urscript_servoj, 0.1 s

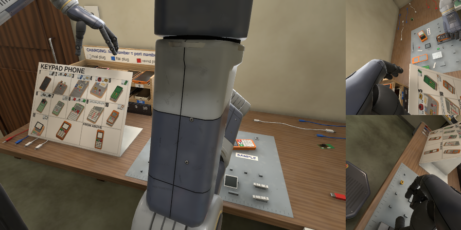R joints -5 -13 14 103 38 -96 -96, 277 -146 876, -1 -3 -100, 0 100 -3, 24, tips 16 19 107, 16 73 108, 6 43 74, -10 40 66, -21 40 59. L joints 62 61 -63 107 86 -90 -29, 429 196 1153, 0 0 -100, -42 91 0, 96, tips 15 12 123, 21 -106 124, 4 -106 125, -13 -107 122, -28 -104 102. Torso joints 731. Base. Camera -141 -245 1294, 83 25 -49, 29 -96 1
servoj([-0.0942, -0.2205, 0.2426, 1.7968, 0.6667, -1.6710, -1.6797]) # right
rq_move(191) # right
set_thumb([0.016, 0.019, 0.107]) # right
set_index([0.016, 0.073, 0.108]) # right
set_middle([0.006, 0.043, 0.074]) # right
set_ring([-0.010, 0.040, 0.066]) # right
set_little([-0.021, 0.040, 0.059]) # right
servoj([1.0872, 1.0579, -1.0928, 1.8598, 1.4940, -1.5681, -0.5115]) # left
rq_move(0) # left
set_thumb([0.015, 0.012, 0.123]) # left
set_index([0.021, -0.106, 0.124]) # left
set_middle([0.004, -0.106, 0.125]) # left
set_ring([-0.013, -0.107, 0.122]) # left
set_little([-0.028, -0.104, 0.102]) # left
set_torso([0.731])
set_base([0.000, 0.000, 0.0000])

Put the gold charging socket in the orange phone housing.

servoj([-0.1545, -0.2495, 0.1116, 1.7922, 0.6621, -1.5256, -1.5531]) # right
rq_move(225) # right
set_thumb([0.017, 0.029, 0.106]) # right
set_index([0.017, 0.062, 0.108]) # right
set_middle([0.006, 0.044, 0.073]) # right
set_little([-0.021, 0.039, 0.059]) # right
set_base([0.000, 0.000, -0.0001])
